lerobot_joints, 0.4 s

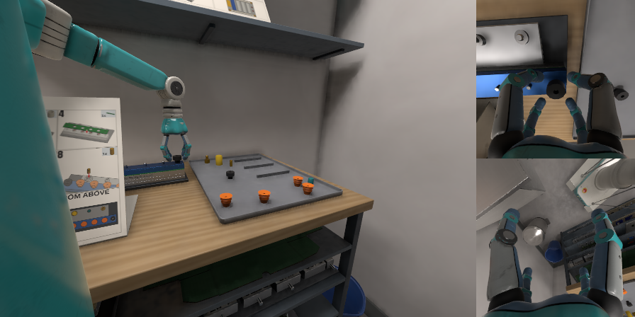R joints 85 54 -69 104 -83 92 158, 448 -180 1044, 0 0 -100, 0 100 0, 126, tips 0 -73 123, 72 0 123, 0 72 123, -72 0 123. L joints 58 102 -78 80 109 -71 -166, 361 664 968, 1 0 -100, 90 43 1, 52, tips 0 32 123, 32 0 123, 0 -33 123, -33 0 123. Torso joints 476. Base. Head 50 15. Camera 137 72 1118, 62 74 -26, 77 -64 0
{"right_j1.pos": 85.4, "right_j2.pos": 53.5, "right_j3.pos": -69.2, "right_j4.pos": 103.5, "right_j5.pos": -83.5, "right_j6.pos": 92.2, "right_j7.pos": 157.9, "right_grip.pos": 100, "right_thumb_x.pos": 0.0, "right_thumb_y.pos": -72.6, "right_thumb_z.pos": 123.2, "right_index_x.pos": 72.4, "right_index_y.pos": 0.0, "right_index_z.pos": 123.3, "right_middle_x.pos": 0.0, "right_middle_y.pos": 72.4, "right_middle_z.pos": 123.3, "right_ring_x.pos": -72.4, "right_ring_y.pos": 0.0, "right_ring_z.pos": 123.3, "left_j1.pos": 57.5, "left_j2.pos": 101.7, "left_j3.pos": -78.1, "left_j4.pos": 79.5, "left_j5.pos": 109.1, "left_j6.pos": -70.5, "left_j7.pos": -166.4, "left_grip.pos": 41, "left_thumb_x.pos": 0.0, "left_thumb_y.pos": 32.4, "left_thumb_z.pos": 123.0, "left_index_x.pos": 32.3, "left_index_y.pos": 0.0, "left_index_z.pos": 122.6, "left_middle_x.pos": 0.0, "left_middle_y.pos": -32.7, "left_middle_z.pos": 122.8, "left_ring_x.pos": -32.8, "left_ring_y.pos": 0.0, "left_ring_z.pos": 122.7, "t1.pos": 475.8, "forward.pos": 0.0, "left.pos": 0.0, "turn_left.pos": 0.0, "pan.pos": 49.9, "tilt.pos": 15.0}

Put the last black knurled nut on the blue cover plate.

{"right_j1.pos": 85.4, "right_j2.pos": 53.4, "right_j3.pos": -69.2, "right_j4.pos": 103.4, "right_j5.pos": -83.5, "right_j6.pos": 92.2, "right_j7.pos": 157.8, "right_grip.pos": 100, "right_thumb_x.pos": 0.0, "right_thumb_y.pos": -72.5, "right_thumb_z.pos": 123.2, "right_index_x.pos": 72.3, "right_index_y.pos": 0.0, "right_index_z.pos": 123.3, "right_middle_x.pos": 0.0, "right_middle_y.pos": 72.3, "right_middle_z.pos": 123.3, "right_ring_x.pos": -72.3, "right_ring_y.pos": 0.0, "right_ring_z.pos": 123.3, "left_j1.pos": 67.6, "left_j2.pos": 98.1, "left_j3.pos": -80.5, "left_j4.pos": 72.7, "left_j5.pos": 107.9, "left_j6.pos": -78.7, "left_j7.pos": -157.7, "left_grip.pos": 34, "left_thumb_x.pos": 0.0, "left_thumb_y.pos": 27.4, "left_thumb_z.pos": 122.0, "left_index_x.pos": 25.3, "left_index_y.pos": 0.0, "left_index_z.pos": 121.6, "left_middle_x.pos": 0.0, "left_middle_y.pos": -25.7, "left_middle_z.pos": 121.8, "left_ring_x.pos": -25.8, "left_ring_y.pos": 0.0, "left_ring_z.pos": 121.7, "t1.pos": 476.0, "forward.pos": -0.1, "left.pos": 0.0, "turn_left.pos": 0.0, "pan.pos": 49.9, "tilt.pos": 15.0}
